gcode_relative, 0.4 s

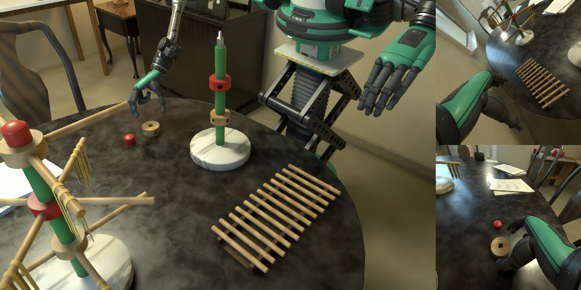R 627 -172 71, 18 46 -87, 93 -36 0, 73, tips 15 2 124, 24 91 125, 6 90 125, -10 40 66, -21 39 59. L 411 444 313, 0 0 -100, -100 0 0, 96, tips 15 12 123, 21 -106 124, 4 -106 125, -13 -107 122, -28 -104 102. Base. Camera 1019 674 627, -50 -61 -61, -78 63 0

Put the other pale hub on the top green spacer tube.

T1 G91 G1 X1.9 Y-5.3 Z-9.9 A0.3 B0.2 C-1.2 S72.9
